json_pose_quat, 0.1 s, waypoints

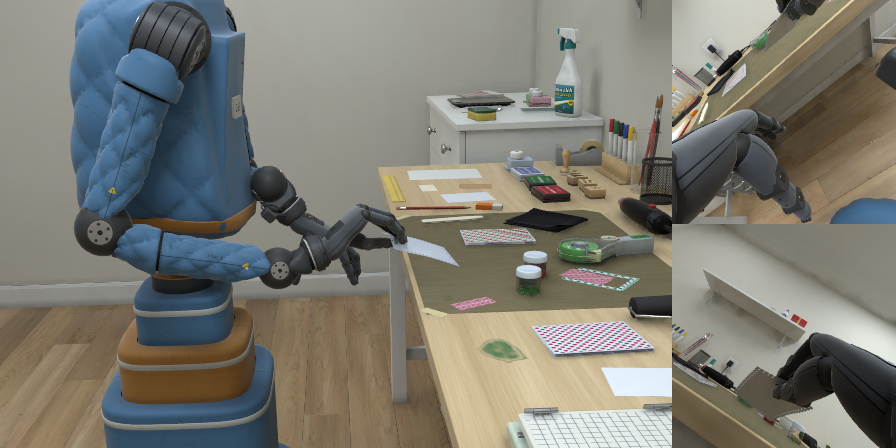R 428 -195 820, 92 21 -34, 34 8 94, 0, tips 16 37 125, 24 51 125, 6 49 126, -13 48 121. L 295 -45 694, 0 0 -100, -100 0 0, 96, tips 17 13 122, 29 -106 123, 6 -107 125, -18 -107 121. Camera 327 -1593 1222, 0 97 -26, 100 -1 -4
{"right": {"position": [0.428, -0.195, 0.820], "rotation": [0.357, 0.511, 0.641, 0.447], "gripper": 0.000, "thumb": [0.016, 0.037, 0.125], "index": [0.024, 0.051, 0.125], "middle": [0.006, 0.049, 0.126], "ring": [-0.013, 0.048, 0.121]}, "left": {"position": [0.295, -0.045, 0.694], "rotation": [0.000, 0.707, -0.707, -0.001], "gripper": 0.096, "thumb": [0.017, 0.013, 0.122], "index": [0.029, -0.106, 0.123], "middle": [0.006, -0.107, 0.125], "ring": [-0.018, -0.107, 0.121]}}

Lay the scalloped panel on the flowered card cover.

{"right": {"position": [0.428, -0.195, 0.819], "rotation": [0.359, 0.510, 0.641, 0.448], "thumb": [0.017, 0.047, 0.122], "index": [0.024, 0.047, 0.124], "middle": [0.006, 0.045, 0.124], "ring": [-0.012, 0.048, 0.121]}, "left": {"position": [0.295, -0.046, 0.694]}}
